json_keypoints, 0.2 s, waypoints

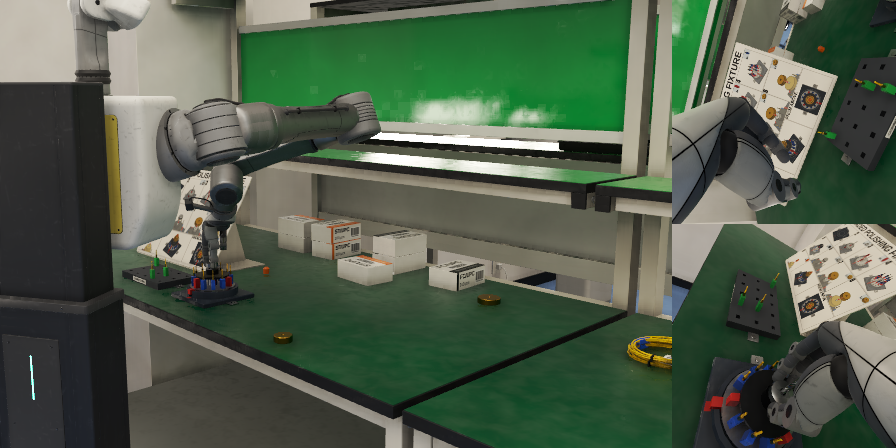R 449 -43 89, -3 3 -100, 83 56 -1, 22, tips 16 32 134, 26 70 135, 7 71 135, -11 45 62. L 558 301 180, 44 26 -86, -64 76 -9, 10, tips 15 -32 134, 17 -70 135, 7 -47 80, -11 -44 71. Base. Camera -1227 -861 515, 94 28 -18, 28 -96 0
{"right": {"points": [452.5, -46.5, 208.6, 431.3, -55.2, 88.9, 466.4, -31.4, 88.5], "thumb": [15.5, 31.8, 133.6], "index": [25.7, 70.1, 135.3], "middle": [7.1, 70.7, 135.4], "ring": [-10.7, 45.1, 61.6]}, "left": {"points": [505.5, 270.0, 283.7, 548.2, 312.9, 179.0, 567.7, 289.6, 181.8], "thumb": [15.4, -31.8, 134.4], "index": [16.5, -69.9, 135.2], "middle": [7.1, -46.9, 79.6], "ring": [-10.6, -43.7, 70.9]}, "base": [0.0, 0.0, 0.000]}

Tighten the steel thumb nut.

{"right": {"points": [451.0, -45.5, 208.9, 436.5, -43.7, 89.0, 463.3, -38.7, 88.9], "thumb": [15.4, 39.2, 131.5], "index": [24.4, 65.1, 133.7], "middle": [7.0, 64.3, 133.0], "ring": [-10.7, 45.5, 60.5]}, "left": {"points": [506.0, 270.4, 283.2, 548.7, 313.2, 178.5, 568.1, 290.1, 181.3], "thumb": [15.7, -31.8, 134.4], "index": [16.2, -69.9, 135.1], "middle": [7.1, -47.0, 79.8], "ring": [-10.6, -43.7, 71.0]}, "base": [-0.1, -0.2, 0.000]}
